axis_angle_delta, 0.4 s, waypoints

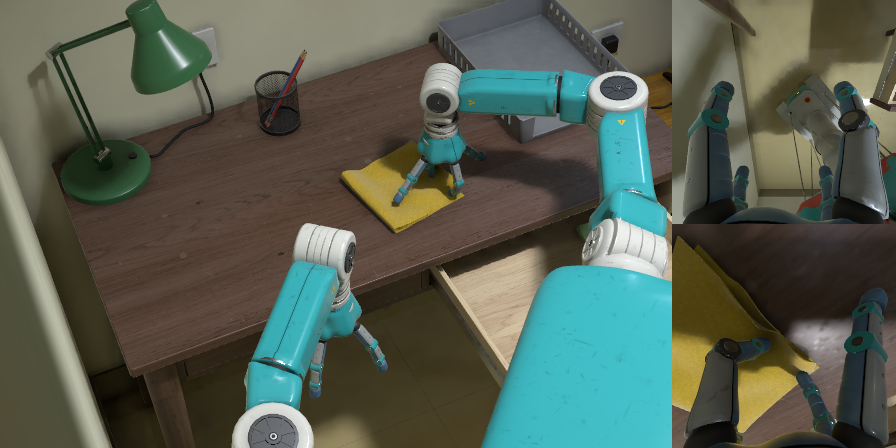R 417 -569 776, -1 0 -100, -81 58 1, 44, tips 0 -29 123, 93 0 112, 0 29 123, -97 0 108. L 415 -55 904, 0 0 -100, 0 -100 0, 126, tips 0 73 123, 73 0 123, 0 -73 123, -73 0 123. Camera -19 838 2197, 29 -63 -72, -93 -37 -6

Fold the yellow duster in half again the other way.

right position: 0.0 0.0 0.6; rotation: 0.30 0.95 0.04 0.1; gripper: 4.5; thumb: 0.0 0.0 0.0; index: 0.3 0.0 -0.3; middle: 0.0 0.0 0.0; ring: 0.0 0.0 0.0
left position: 0.0 0.0 0.0
